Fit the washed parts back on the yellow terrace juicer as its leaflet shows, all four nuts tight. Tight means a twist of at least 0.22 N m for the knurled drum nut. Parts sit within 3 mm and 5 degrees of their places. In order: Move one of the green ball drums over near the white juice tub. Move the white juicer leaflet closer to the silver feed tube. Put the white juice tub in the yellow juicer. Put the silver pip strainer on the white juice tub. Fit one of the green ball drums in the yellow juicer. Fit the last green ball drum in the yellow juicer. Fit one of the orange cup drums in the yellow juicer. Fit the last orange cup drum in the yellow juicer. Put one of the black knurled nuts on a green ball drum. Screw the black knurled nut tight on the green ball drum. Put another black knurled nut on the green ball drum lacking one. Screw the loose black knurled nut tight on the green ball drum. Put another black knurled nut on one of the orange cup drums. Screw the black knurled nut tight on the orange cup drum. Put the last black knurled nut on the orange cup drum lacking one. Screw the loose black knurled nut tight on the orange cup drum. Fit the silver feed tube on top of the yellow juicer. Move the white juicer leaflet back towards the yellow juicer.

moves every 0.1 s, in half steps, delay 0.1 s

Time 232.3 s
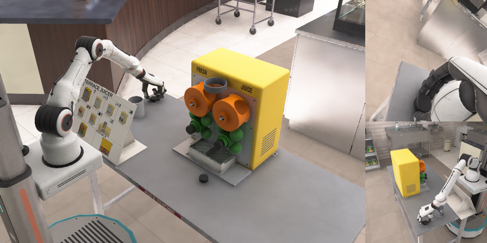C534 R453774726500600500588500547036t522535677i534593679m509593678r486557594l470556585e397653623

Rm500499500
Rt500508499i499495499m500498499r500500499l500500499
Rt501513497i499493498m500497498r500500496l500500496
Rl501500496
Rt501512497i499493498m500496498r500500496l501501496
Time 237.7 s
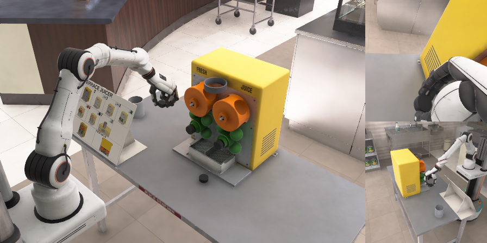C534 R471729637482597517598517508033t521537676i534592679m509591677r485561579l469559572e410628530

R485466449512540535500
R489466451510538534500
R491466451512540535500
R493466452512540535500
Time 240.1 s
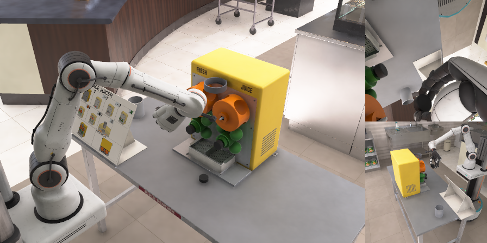C534 R488705579498518598432572486033t522537676i534592679m509591677r485561579l469559572e423617492

R528502472517532539500
R533500470518534537500
R533498470518534537500
R536498467520534538500
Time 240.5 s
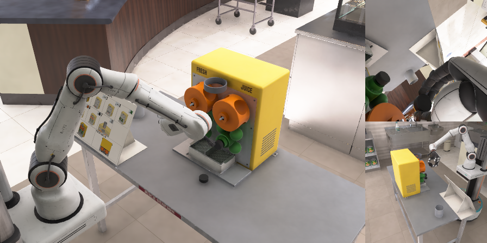C534 R497705573520507598414549514033t522537676i534592679m509591677r485561579l469559572e428620489

R539500466521532536500
R542500463521532534500
R544498459521534534500
R546498453523534535500
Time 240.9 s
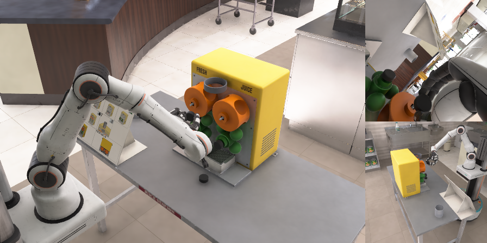C534 R508705565542502591411520541033t522537676i534592679m509591677r485561579l469559572e434623485

R547502450523534535500
R551504451523532530500
R552502454523530528500
R548502469519524522500
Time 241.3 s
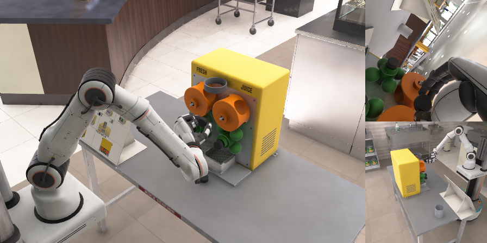C534 R520705554562500579422490562033t522537676i534592679m509591677r485561579l469559572e439626481

R546502488513518516500
R535500505508512507500
R524500511
R507498509500502500500
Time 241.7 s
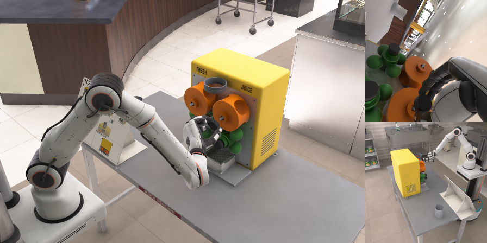C534 R529706553569500573429479567033t522537676i534592679m509591677r485561579l469559572e443629481

R500498504
hold
hold
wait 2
R495498502
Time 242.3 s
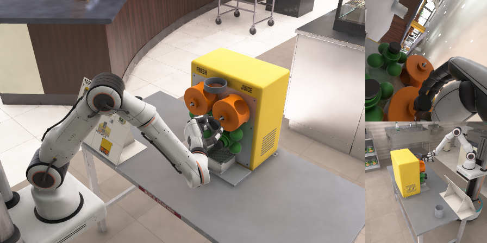C534 R529706553569500572429479567033t522537676i534592679m509591677r485561579l469559572e443629481

hold
R496498500
hold
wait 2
R501496503
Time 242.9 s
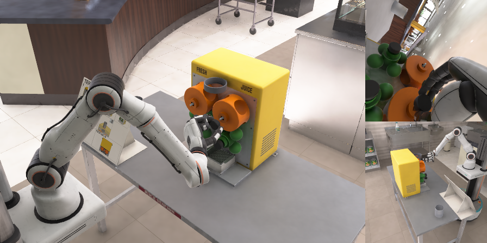C534 R529706554569500573429479567033t522537676i534592679m509591677r485561579l469559572e443629482

R502496507
R503494508
R505494508
R505494508501500498500
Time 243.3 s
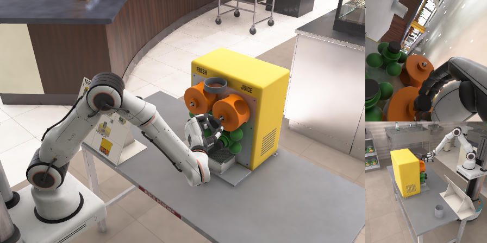C534 R530705555569500573429479567033t522537676i534592679m509591677r485561579l469559572e443629482

R505498508
R506498507
R506498507
R503498508
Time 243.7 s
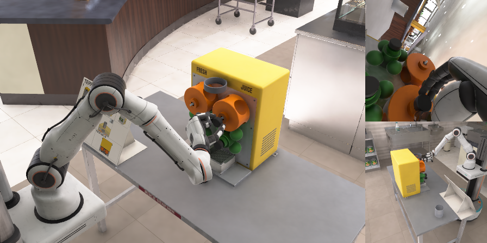C534 R532705557569500573429479567033t522537676i534592679m509591677r485561579l469559572e444630483

R503498508
R498498499
Rt500515497i499491497m500495499
hold
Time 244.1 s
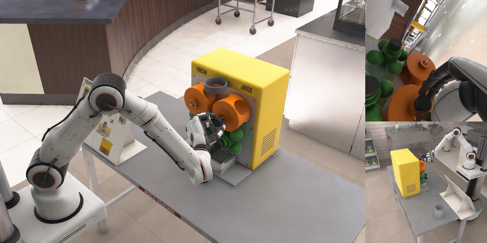C534 R532705557569500573429479567033t522537677i534591678m509591677r485561579l469559572e444630483

hold
hold
hold
R497498501530500533500
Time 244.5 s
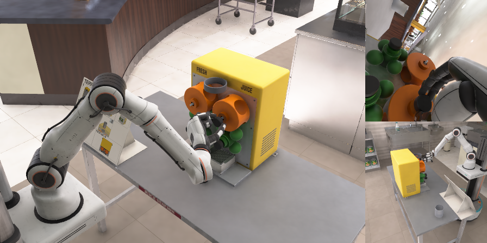C534 R532705557569500573429479567033t521537677i534591678m509591678r485561579l469559572e444630483

R497498501558500561500
R500502500545500545500
hold
R500496500
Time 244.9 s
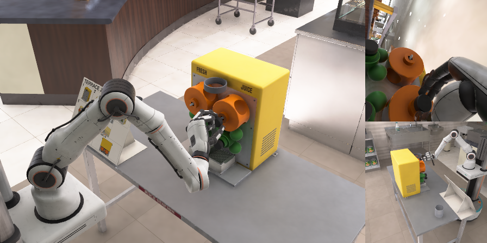C534 R532705557569500573441442556033t521537677i534591678m509591678r485561579l469559572e451636485

hold
Rt502515497
R500498500
R500500500
R499500502
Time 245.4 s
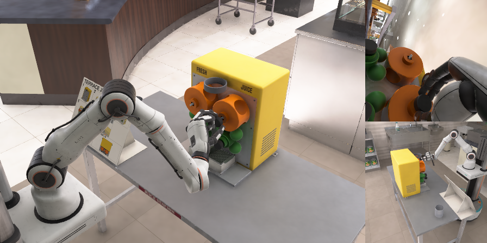C534 R532705557569500573440442556033t521537677i534591678m509591678r485561579l469559572e451636485

R499498504
R499496504
hold
R499494502
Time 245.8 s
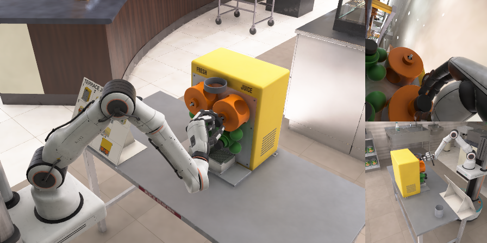C534 R532705558569500573440442556033t521537677i534591678m509591678r485561579l469559572e451636485

R502494501
hold
R503496499
R504498500
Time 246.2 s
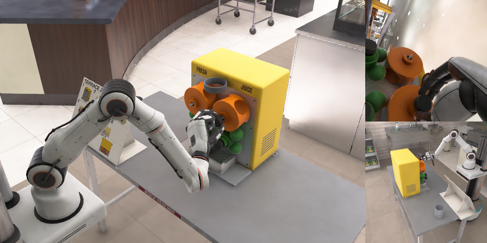C534 R532705557569500573440442556033t521537677i534591678m509591678r485561579l469559572e451636485

hold
R502500501
hold
hold
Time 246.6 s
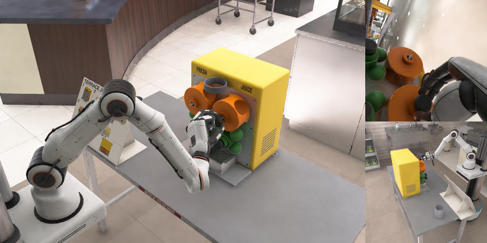C534 R532705557568500573440442556033t521537677i534591678m509591678r485561579l469559572e451636485

R499498502
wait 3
R501502503
R502504501
R499502502t502515496m499495498
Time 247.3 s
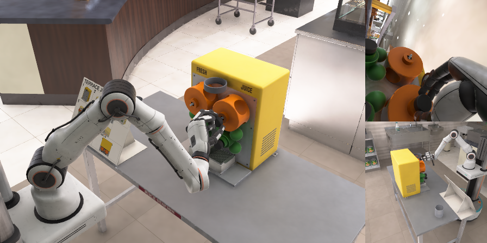C534 R532705557569499573440442556033t521537677i534591678m509591678r485561579l469559572e451637485

R496498505
R496496505
R498494506
R499492502
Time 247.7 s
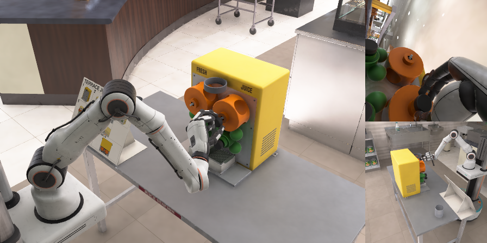C534 R532705558569500573440442556032t522537676i534591678m508590677r485561579l469559572e451636485

R502490501
R503492499
R503498497
R504500495
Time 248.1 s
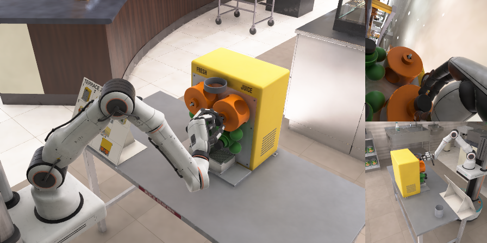C534 R532704558569500573440443556032t522537676i534591678m508591677r485561579l469559572e450636485

R504502495
R503506497
R500506500
R499504502t500512497i498489497m500493498
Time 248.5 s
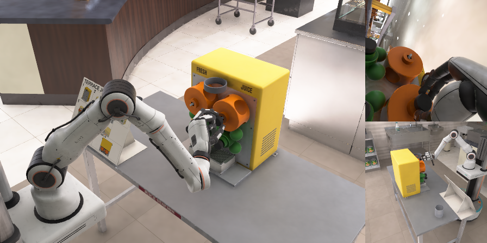C534 R533705558568499573440443556032t522539676i535593678m508592678r485561579l469559572e451637485

R499500502
hold
hold
hold
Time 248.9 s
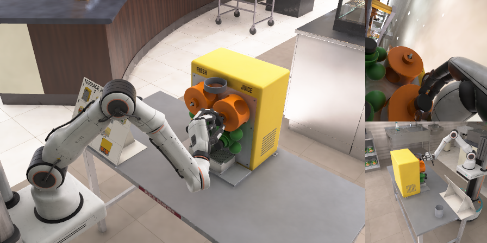C534 R533705558568499573440443556032t522539676i534593678m508592678r485561579l469559572e451636485

R502500501
R505500504
R504500506
R504500506
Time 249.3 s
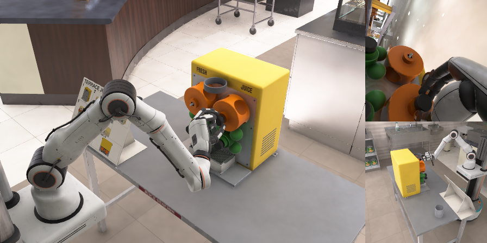C534 R533705559568499573440443556032t522538676i534592678m508592678r485561579l469559572e451637486

R504498506
R505498504
hold
R498498499
hold
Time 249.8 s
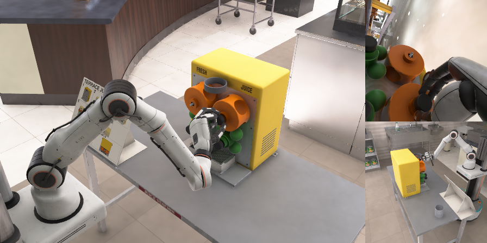C534 R534705560568500573440442556032t522538676i534592678m508591677r485561579l469559572e451637486

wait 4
R501500498t500508499i499494499m500496499
Rt500501500i500499500m500499500
Rt500499500i500501500m500501500
Rt500498500i500501500m500501500
Rt500498500i500502500m500502500
Rt500497500i500502500m500502500
Rt500493500i499509500m500510500r500498503l501498503
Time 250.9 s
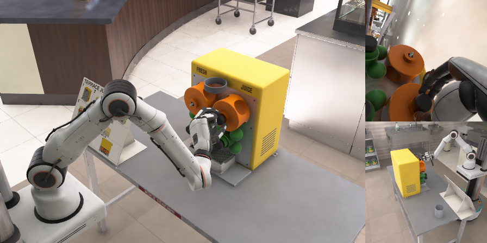C534 R534705560569500573440443556038t521535676i535595678m508594678r485561579l469559572e451637486

Rt500492500i499513499m501514499r500499505l500498505
Ri499509500m501510500r501496507l501497508
Rt500498500i500503500m501503500r500498508
R496506500i500499500r500499506l500500504
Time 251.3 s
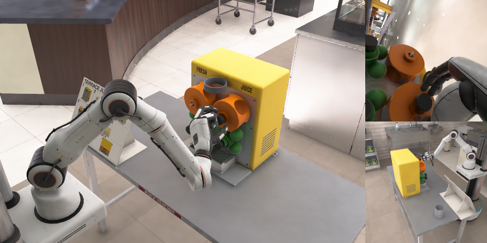C534 R534705560569500573440442556058t521528676i534607678m509607678r486557586l469556579e451637486

R492524499m500499500r500501505l501500502
R498524495r500500503l501500502
R517488479r500500503l501500502
R532460467l500500502
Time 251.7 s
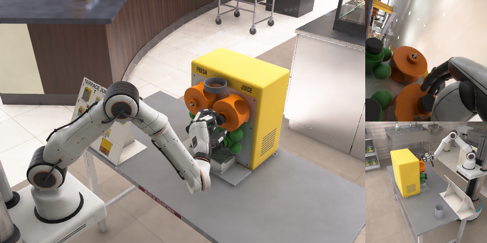C534 R534708559569500573440443556058t521528676i534606678m509607678r486557593l470556583e453639485

R537462461m500497500
R536480462i499495500m500499500
R534506466i499491499
R528528472i499488499
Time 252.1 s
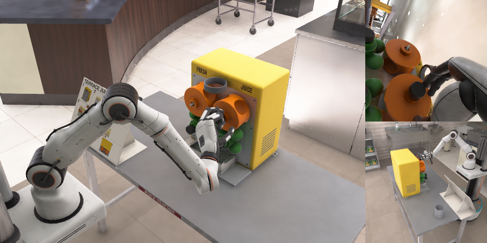C534 R542702552568499573440442555061t521528676i534615679m509606678r486557594l469556584e454640482

R514548486i500486499
R497556503i501489499
R483554517i502497500
R475544525i502503501
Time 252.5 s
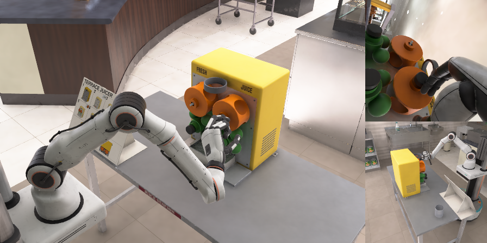C534 R545711549568499573440442555052t521527676i532597677m509605678r486557594l469556584e459646481

R470540529i502505501
R463538539i501506500m502505501
R462518548i500505500m502511503
R465492547m503516505
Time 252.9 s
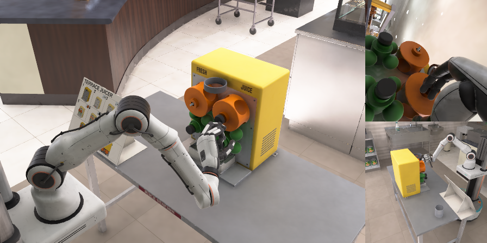C534 R539719553568499573441441555049t521528676i534603678m508593674r486557594l469556584e461648484

R475466537m502519506
R489450524m501521506
R504444501m500513502
R511448487499500502500m499504500
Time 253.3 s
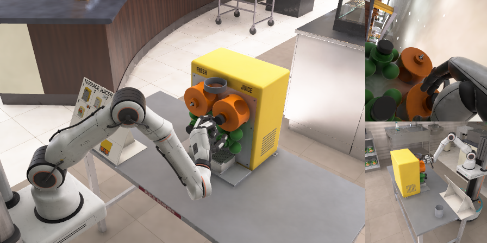C534 R534713560569499573440443556060t521528676i534605678m511614680r486557594l469556584e455641486

R516452480m498494499
R521460478m498491498
R529468470m499492498
R532486467i498494500m500496499
